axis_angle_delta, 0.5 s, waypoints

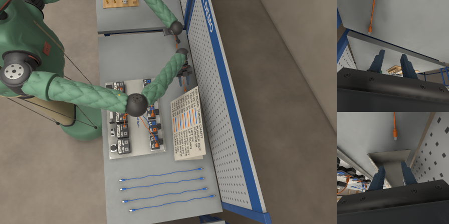R 924 -171 980, 8 -57 -82, 99 13 0, 40. L 871 259 984, -15 53 -83, -98 -22 3, 40. Base. Camera 645 -789 2295, 10 31 -95, 99 -14 6

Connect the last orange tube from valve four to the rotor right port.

right position: 2.3 0.3 -4.6; rotation: -0.86 -0.10 -0.50 11.7
left position: 7.8 7.0 -6.1; rotation: 0.62 0.02 -0.78 17.1
